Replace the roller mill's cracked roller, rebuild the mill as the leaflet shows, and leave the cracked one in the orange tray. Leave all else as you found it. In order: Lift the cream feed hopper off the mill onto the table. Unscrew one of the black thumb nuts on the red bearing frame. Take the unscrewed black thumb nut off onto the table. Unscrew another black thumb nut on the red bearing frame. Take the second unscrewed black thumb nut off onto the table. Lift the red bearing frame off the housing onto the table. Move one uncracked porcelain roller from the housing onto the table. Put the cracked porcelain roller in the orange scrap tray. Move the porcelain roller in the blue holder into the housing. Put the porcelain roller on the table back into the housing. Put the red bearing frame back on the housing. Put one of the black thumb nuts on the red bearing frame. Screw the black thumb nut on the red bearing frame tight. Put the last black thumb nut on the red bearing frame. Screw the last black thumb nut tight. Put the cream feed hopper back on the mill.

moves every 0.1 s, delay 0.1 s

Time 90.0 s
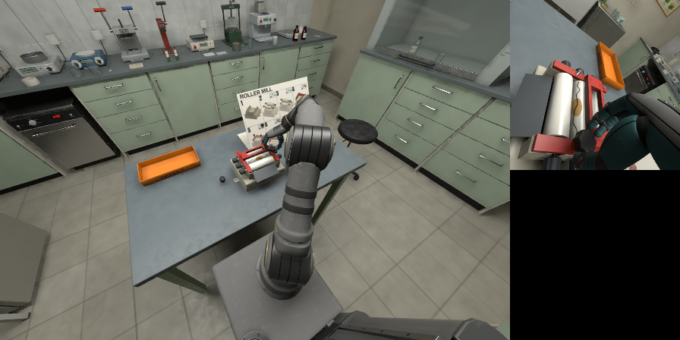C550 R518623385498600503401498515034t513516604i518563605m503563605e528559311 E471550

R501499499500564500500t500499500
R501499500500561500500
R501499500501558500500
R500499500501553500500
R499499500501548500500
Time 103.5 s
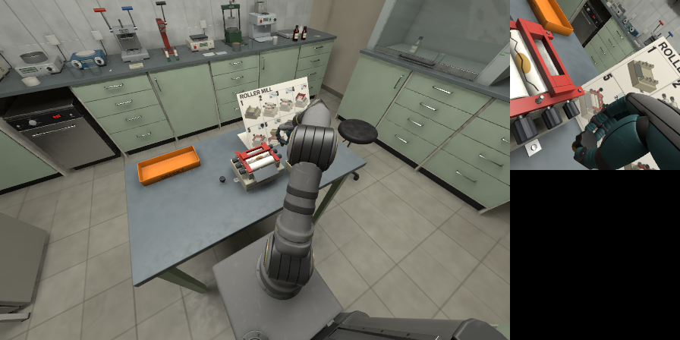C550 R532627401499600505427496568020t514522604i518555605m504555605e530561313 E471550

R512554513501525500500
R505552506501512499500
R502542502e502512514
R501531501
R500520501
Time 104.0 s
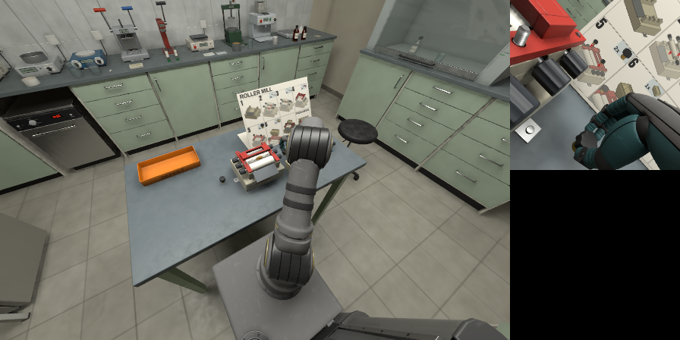C550 R537646406501600506450495586020t514522604i518555605m504555605e530565317 E471550

R500513501
hold
hold
R499501500
hold
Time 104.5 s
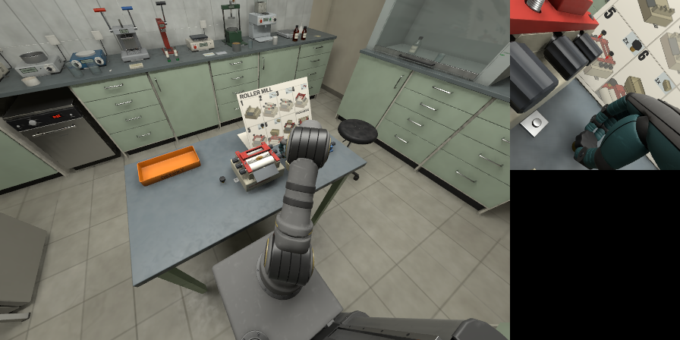C550 R537651406501600506450495586020t514522604i518555605m504555605e531567319 E471550

hold
hold
Rt500506499i499496499m500498500
Rt501500500i500500501m500499500
Rt500499500i500501500m500501500
Rt500499500i500501500m500502500
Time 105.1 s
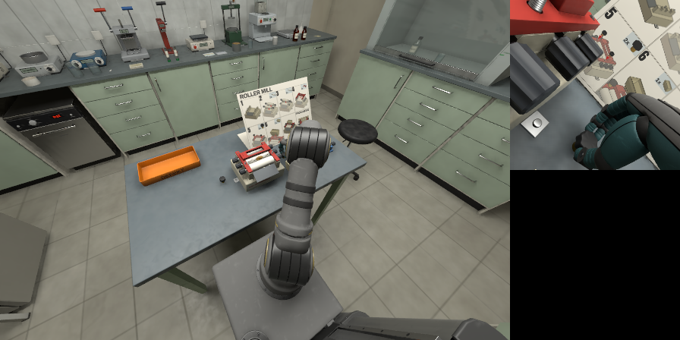C550 R537651406501600506450495586021t514522605i518556606m503555605e531567319 E471550

Rt500498500i500502500m500503500
Rt500497500i500503500m500503500
Rt500492500i500509500m500508500
Rt499492500m500508500
Rt499494500
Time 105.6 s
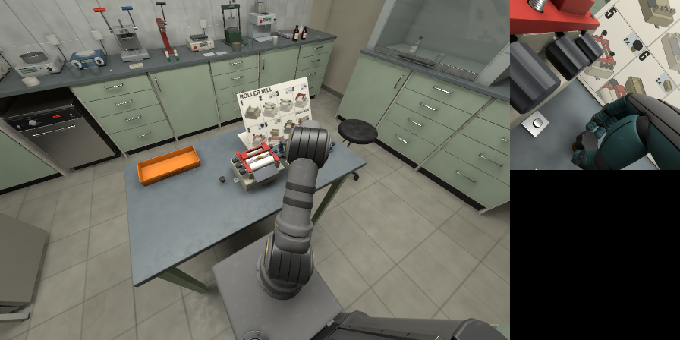C550 R537651406501600506449495586030t514518605i518560606m503560605e531567319 E471550

hold
hold
hold
R500494500
R500484500
R500468501
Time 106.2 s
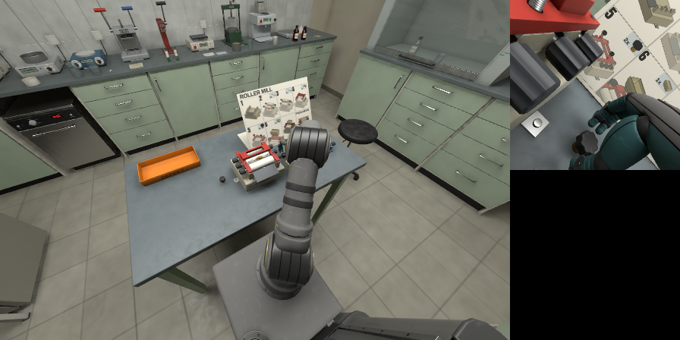C550 R537651406501600506450495586041t513512605i518566606m503566605e530567319 E471550

R499453501
R492443497t500496500i499505500m500505501
R481442490499500500500
R468449482m500504500
R457461475
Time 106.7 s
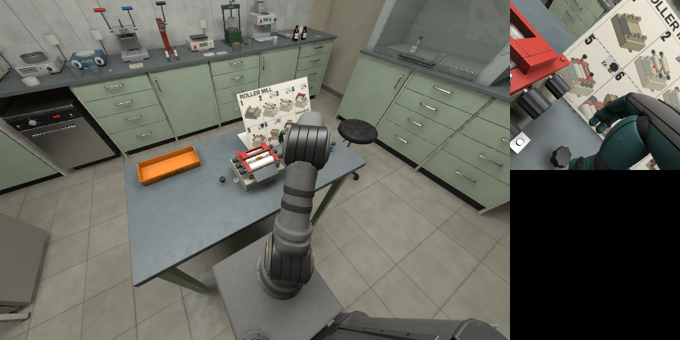C550 R534633405501600506449495586047t513509605i518569606m503570606e527561312 E471550

R449472471498500501500
R444479470
R442483470
R441484470498500500500
R448490474
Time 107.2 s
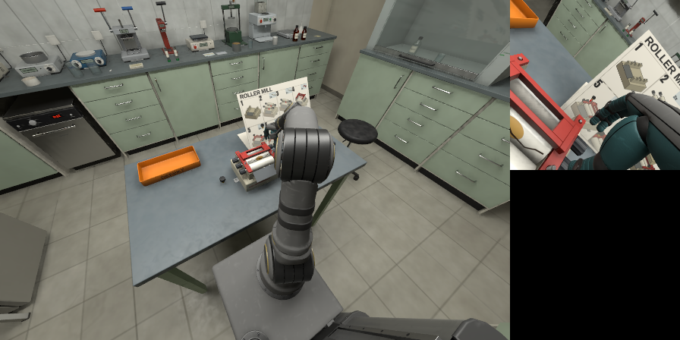C550 R514621394501600505450496586050t513508605i517571606m503571605e521552297 E471550

R462499480
R477505488
hold
hold
hold
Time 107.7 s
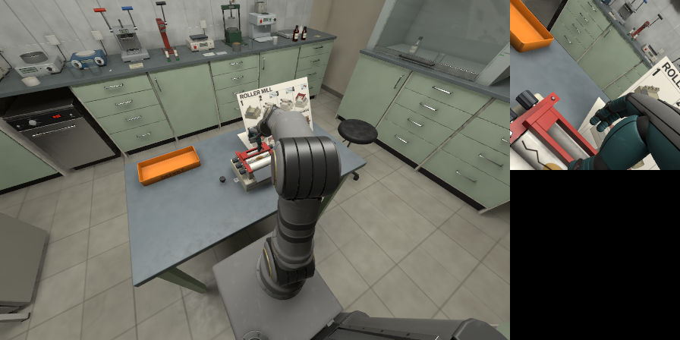C550 R500619386501600504450497586050t513508605i517571606m503571605e519549289 E471550

hold
R500508501
R501515501
R501520501
R501519501
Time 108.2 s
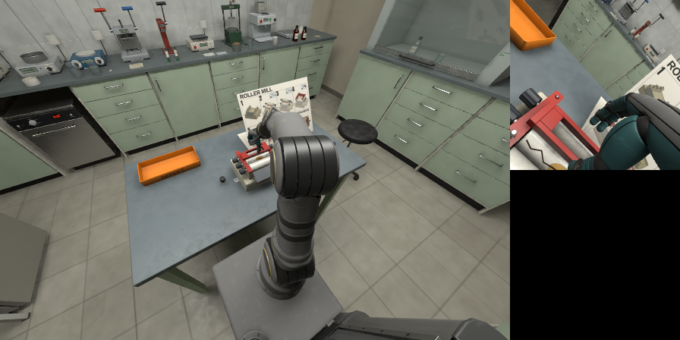C550 R499623386501600503450498586050t513508605i517571606m503571605e519550290 E471550

R500515501
R500511500
hold
hold
R500501501
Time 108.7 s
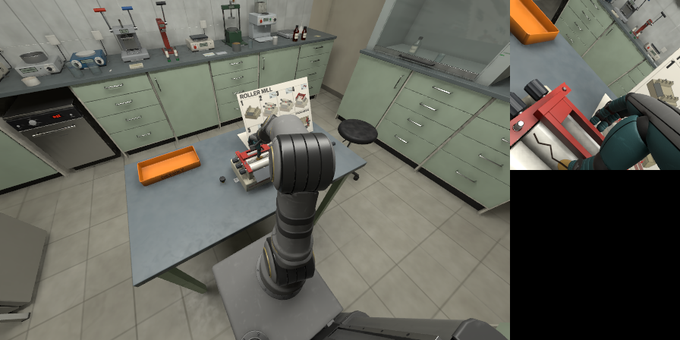C550 R499628386501600503450497586050t513508605i517571606m503571605e518550292 E471550

Rt500503500i500499500m500497500
Rt500509500i500493500m500492500
Rt500512500i500490500m500488500
Rt500511500i500489500m500488500
Rt500502500i500494500m500499500
Rt500506499i500495499m500498499
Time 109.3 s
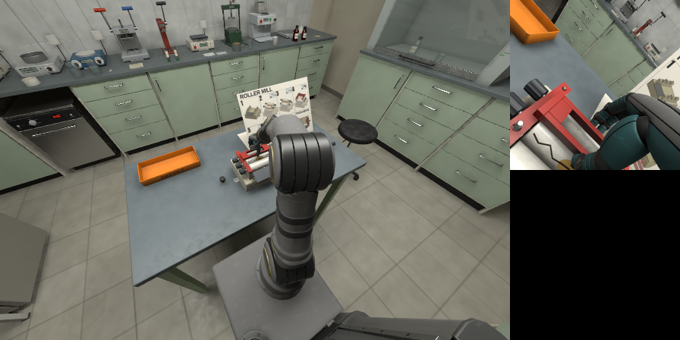C550 R499628386501600503450497586035t513515605i517563606m503563606e518550293 E471550

Rt501520495i500488497m500494498
Rt503531489i500481494m500490496
Rt503533488i500479493m501489496
Rt503533488i499477493m501487496
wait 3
R500494500
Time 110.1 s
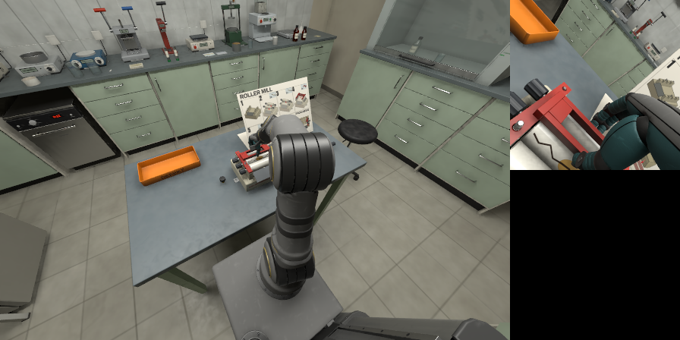C550 R499628386501600503450498586033t513517605i517562605m504562605e518550293 E471550

R500489500
R500481500
R500475500
R497469498
R491467494499500500500
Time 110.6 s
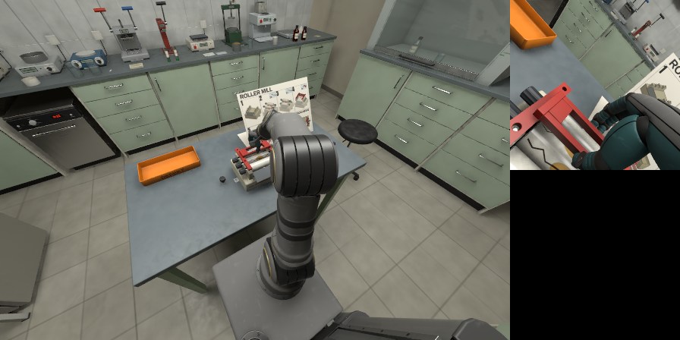C550 R499622386501600503450497586033t513517605i517562605m504562605e519550291 E471550

R475476484
R458490474
R446501467
R441506463
R440508462
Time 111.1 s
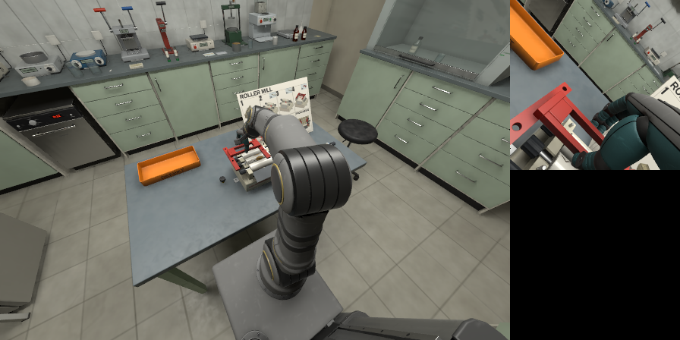C550 R486616378501600503450498586033t513517605i517562605m504562605e519548283 E471550

R441509462
R442509463
R442510464
R442510464
R441511464
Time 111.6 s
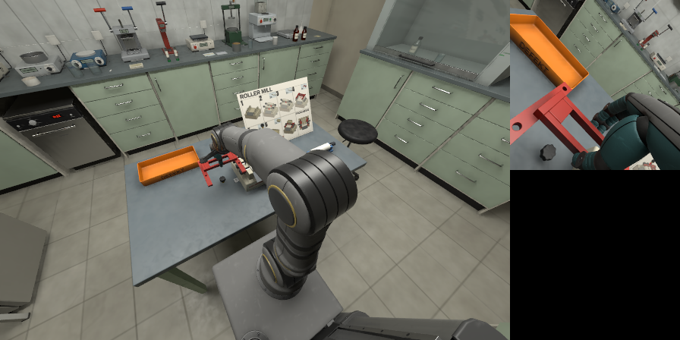C550 R462620362501600503449498586033t513517605i517562605m504562605e518548278 E471550

R443516466
R446524468500500501500
R457539475
R469552482
R483559490
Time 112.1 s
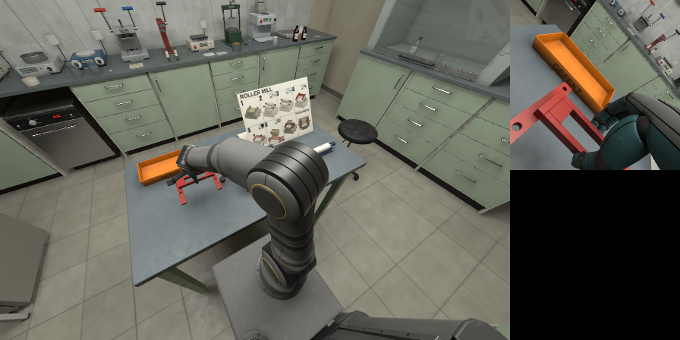C550 R440630349501600503449498586033t513517605i517562605m504562605e512549283 E471550

R491558495
R497549498
R500537499
R502524500
R502514501
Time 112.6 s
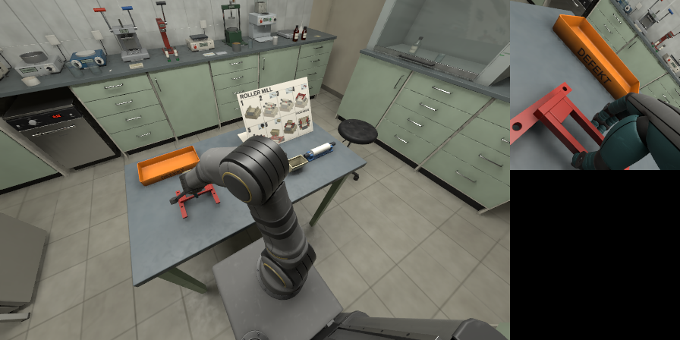C550 R437650347501600503449498586033t513517605i517562605m504562605e501553291 E471550

R501507501
hold
R501500501
hold
hold
hold
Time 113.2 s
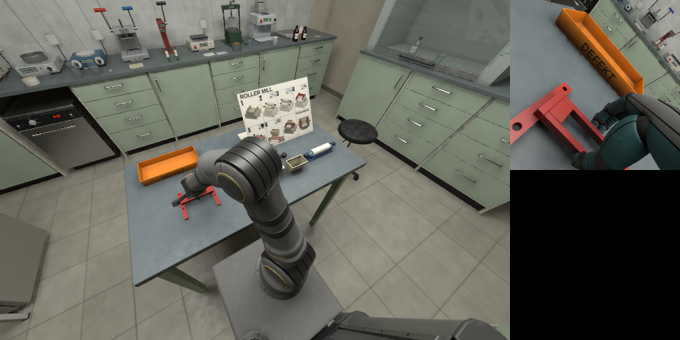C550 R437653347501600503449498586033t513517605i517562605m504562605e499554292 E471550

hold
R501499501
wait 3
Rt501518496i500489498m500494499
Rt499500500i500499500m500499500
Rt500499500i500501500m500501500
Rt500499500i500501500m500502500
Rt500499500i500502500m500502500
Rt500498500i500503500m500503500
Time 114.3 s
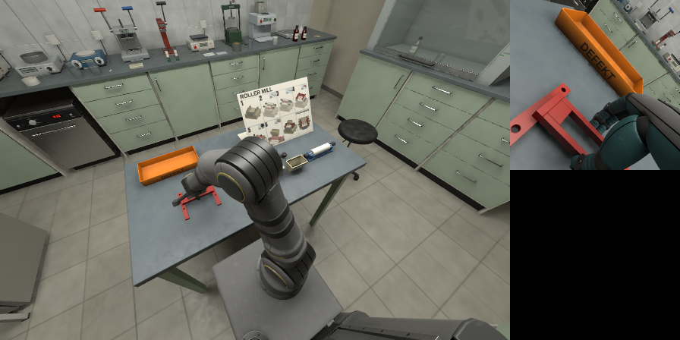C550 R437653347501600503449498586038t513514605i517564606m504564606e499554292 E471550

Rt500492499i500508499m500508499
Rt500492499
Rt500495500i501505500m500504500
Rm500501500
R501494502t500503500i501498500
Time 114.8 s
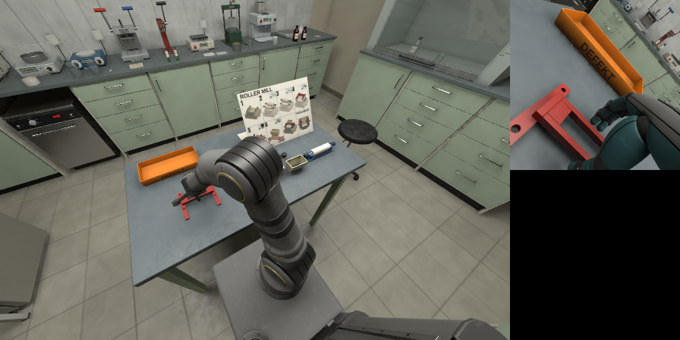C550 R437653347501600503449498586053t513506604i517572605m504572605e499554292 E471550

R503483503t501512500i500493500m500497500
R512473510498500498500t500502500i500498500m500498500
R526467521494500496500t500504500i500497500m500498500
R539466531490500495500t500498500i500501500m500498500
R545466537488500494500t500499500i500499500
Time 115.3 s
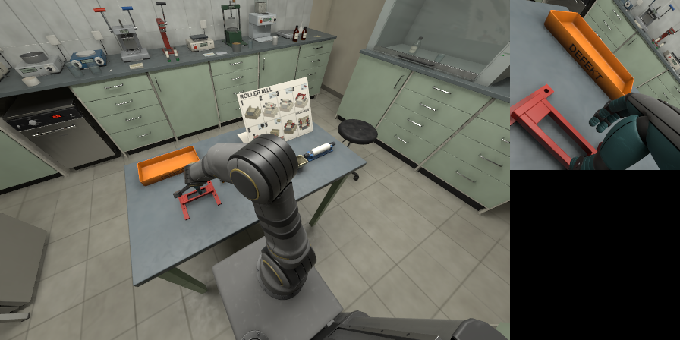C550 R442645352503600500450502587044t513512605i518568605m504569605e504552291 E471550

R547467539487499494500
R547468539487499494500
R548468540487499494500
R549467541487499493500i500501500
R549467542488499493500
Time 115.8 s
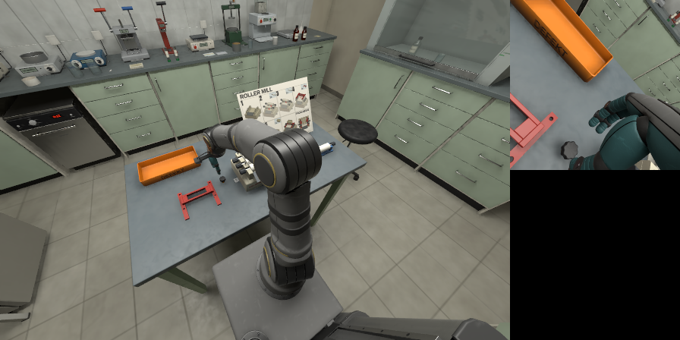C550 R461632368512598482451521585044t513511605i518567605m504568605e513551295 E471550

R550468542488499493500
R550469542488500493500
R551470542487500493500
R550477542486500492500
R549486542485500491500
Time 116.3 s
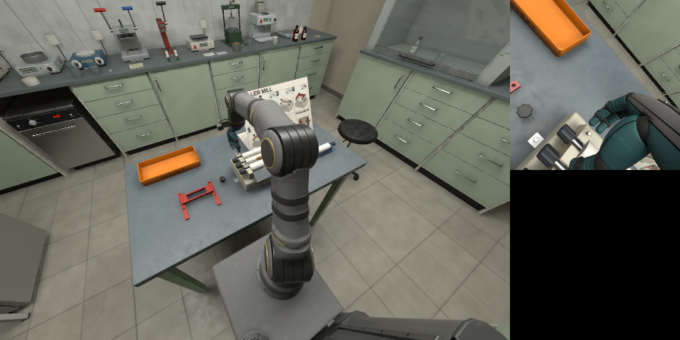C550 R481619385521592466453540579044t513511605i518568605m504568605e517556306 E471550

R541506535484500491500
R529530526483500490500
R516544515485500491500
R506544507488500493500
R502532503493500495500
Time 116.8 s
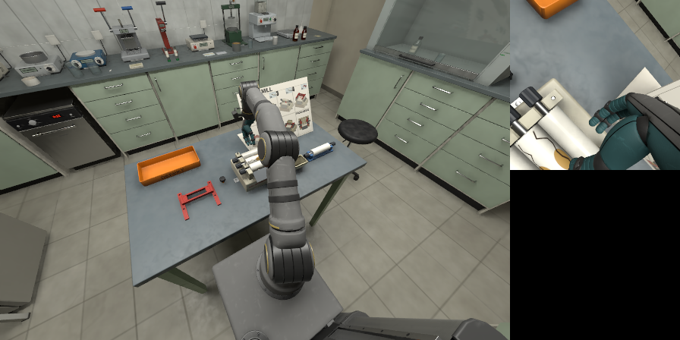C550 R495627396532578446460562567044t513511605i518568605m504568605e515574326 E471550

hold
R500507500
hold
hold
hold
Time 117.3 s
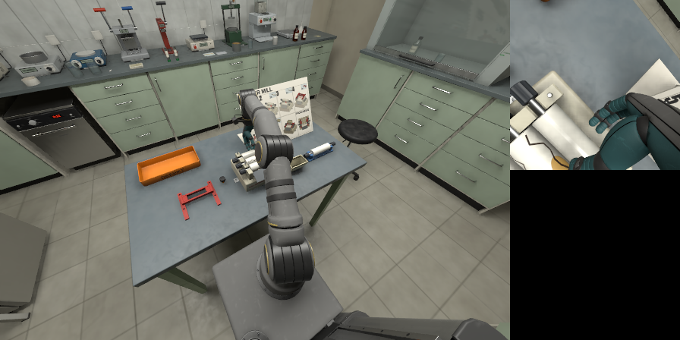C550 R495633396534575443462567564044t513511605i518568605m504568605e514580330 E471550

hold
hold
hold
R499499500
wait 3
R501503498497500499500
R501506495495500498500
R502509493493500496500
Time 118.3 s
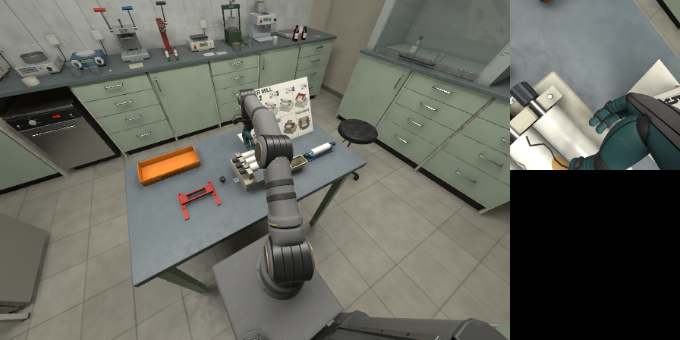C550 R495633396534574443462567564044t513511605i518568605m504568605e513581330 E471550

R502510492493500496500
R503509492494500497500
R504508493
R503504495
hold
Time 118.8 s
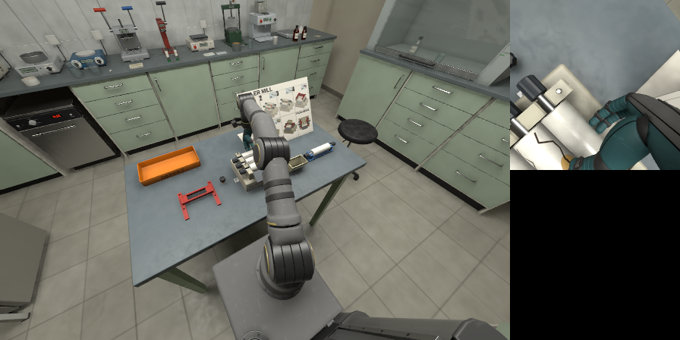C550 R496637393537568437465574558044t513511605i518568605m504568605e512583331 E471550

hold
Rt500503500i500497500m500497500
Rt500508500i500492500m500492500
Rt500512500i500488500m500488500
Rt500512500i500488500m500488500
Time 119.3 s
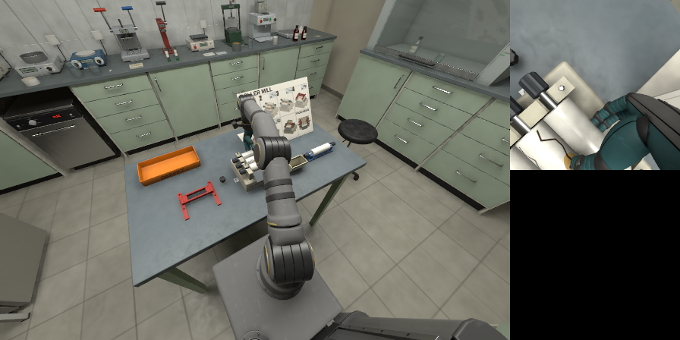C550 R496638392537567436465574557035t513515605i518563605m504563605e513583331 E471550

Rt500504500i500499500m500499500
Rt501519494i499489496m500495497
Rt504536484i499477491m500488494
Rt506546474i499468486m500482492
hold
Rt506545475i499467486m501481493
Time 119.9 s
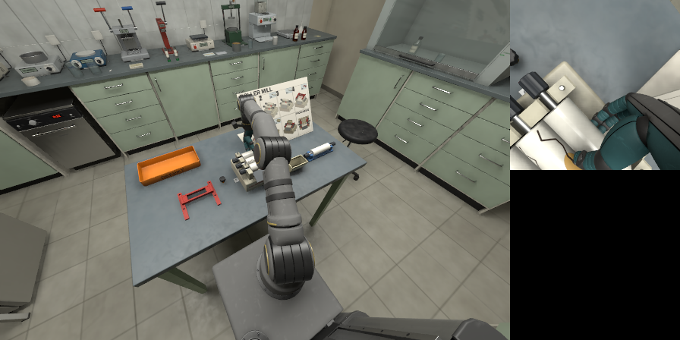C550 R496638392537567436465574557029t513519604i518561605m503561605e513582331 E471550

hold
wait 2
R500494500
R500488500
R500478500
R500471500501500500500
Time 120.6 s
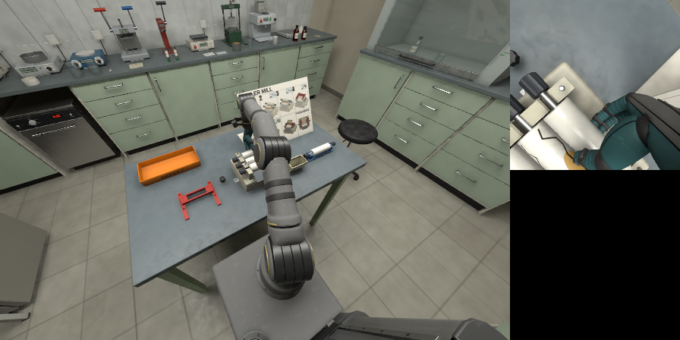C550 R496636392537567436465574557029t513520604i517561605m503561605e513582331 E471550

R499466500504500502500
R497465498509500504500
R490465496514500507500
R480469492517500509500
R464482487519500511500
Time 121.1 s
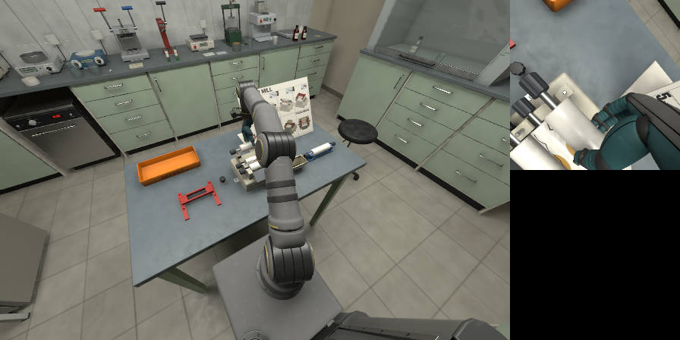C550 R494623392534576444461566565029t513520604i517561605m503561605e514575327 E471550

R450496483519500511500
R440508480518501510500
R435513480517500510500
R434515480517500510500e493483475
R435515481517500510500
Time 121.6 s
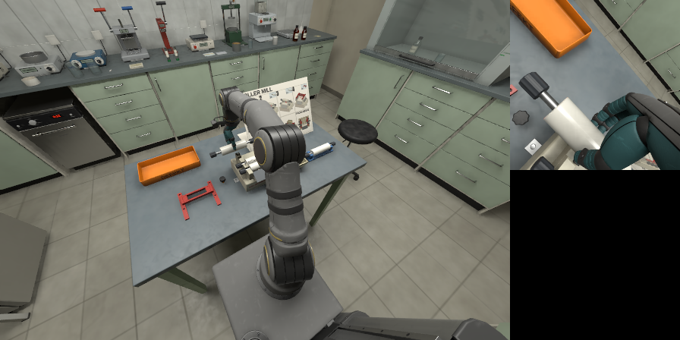C550 R473623386522591466454541579029t513520604i517561605m504561605e513561312 E471550

R436515480518500510500
R435516480518500510500
R435516480518500510500
R437519480517500510500
R443527482515499509500
